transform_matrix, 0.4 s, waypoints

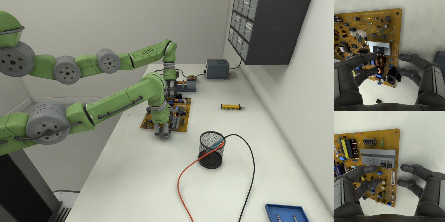R 630 202 9, 11 33 -94, -4 -94 -34, 46, tips 18 -32 131, 18 30 131, -18 25 129, -18 -32 131. L 627 453 12, 6 -34 -94, 10 94 -34, 42, tips 18 26 132, 18 -32 131, -18 -32 131, -18 31 130. Camera 720 -398 504, -12 82 -56, 99 11 -4
right matrix: 0.993 -0.037 0.109 0.630 -0.071 -0.940 0.335 0.202 0.090 -0.340 -0.936 0.009; gripper: 0.046; thumb: 0.018 -0.032 0.131; index: 0.018 0.030 0.131; middle: -0.018 0.025 0.129; ring: -0.018 -0.032 0.131
left matrix: -0.993 0.101 0.059 0.627 0.075 0.937 -0.342 0.453 -0.090 -0.335 -0.938 0.012; gripper: 0.042; thumb: 0.018 0.026 0.132; index: 0.018 -0.032 0.131; middle: -0.018 -0.032 0.131; ring: -0.018 0.031 0.130

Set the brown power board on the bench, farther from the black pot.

right matrix: 0.994 -0.040 0.098 0.630 -0.070 -0.941 0.331 0.202 0.079 -0.336 -0.939 0.019; gripper: 0.055; thumb: 0.018 -0.036 0.137; index: 0.018 0.038 0.139; middle: -0.018 0.039 0.139; ring: -0.018 -0.038 0.139
left matrix: -0.994 0.094 0.055 0.627 0.070 0.937 -0.343 0.453 -0.084 -0.337 -0.938 0.018; gripper: 0.055; thumb: 0.019 0.038 0.138; index: 0.018 -0.037 0.137; middle: -0.018 -0.036 0.136; ring: -0.018 0.037 0.137
